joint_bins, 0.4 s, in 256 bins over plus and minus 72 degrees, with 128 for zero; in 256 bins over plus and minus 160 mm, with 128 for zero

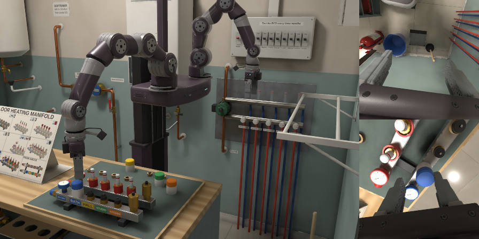R joints 95 56 20 68 0 36 36, 17 -671 1007, 0 0 -100, 75 -66 0, 53. L joints 15 1 35 119 0 26 -15, 323 256 1154, 0 0 -100, 0 100 0, 94. Torso joints 913. Base. Camera 847 -1416 1505, -48 83 -28, 87 50 0

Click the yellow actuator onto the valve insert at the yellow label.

134 98 148 166 129 100 133 154 128 128 128 128 128 128 128 255 128 128 128 128
